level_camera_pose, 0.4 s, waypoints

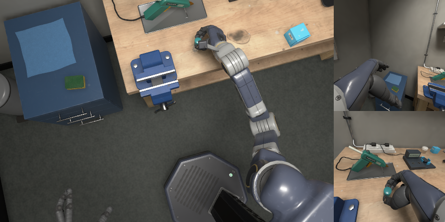R 114 932 373, -48 87 11, 22 0 97, 21, tips 15 28 124, 24 63 126, 6 63 125, -10 40 66, -21 39 59. L -206 686 -160, 10 65 75, 81 38 -44, 96, tips 15 12 123, 21 -106 124, 4 -106 125, -13 -107 122, -28 -104 102. Camera 1899, -1 99 11, 100 1 0
R529733343452587511522500597021t500500500i500500500m500500500r500500500l500500500 L448671210510565575581538456096t500500500i500500500m500500500r500500500l500500500

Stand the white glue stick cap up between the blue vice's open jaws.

R528727343452587511521499598003t501518495i499492497m499491496r500500495l501501496
